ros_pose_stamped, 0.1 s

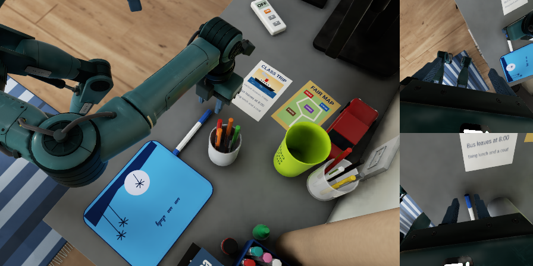R 533 -246 44, -6 -6 -100, 69 -72 0, 36. L 409 -79 263, 0 0 -100, 0 -100 0, 110. Camera 457 -564 682, 5 36 -93, 99 -17 -1
right_pose: {position: {x: 0.5331, y: -0.2459, z: 0.0444}, orientation: {x: 0.927, y: 0.372, z: -0.041, w: 0.017}}
right_gripper: {position: 0.0356}
left_pose: {position: {x: 0.4090, y: -0.0789, z: 0.2635}, orientation: {x: 1.000, y: 0.001, z: 0.000, w: 0.000}}
left_gripper: {position: 0.1100}

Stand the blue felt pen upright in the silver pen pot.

right_pose: {position: {x: 0.5350, y: -0.2471, z: 0.0254}, orientation: {x: 0.928, y: 0.370, z: -0.039, w: 0.016}}
left_pose: {position: {x: 0.4091, y: -0.0791, z: 0.2633}, orientation: {x: 1.000, y: 0.001, z: 0.000, w: 0.000}}
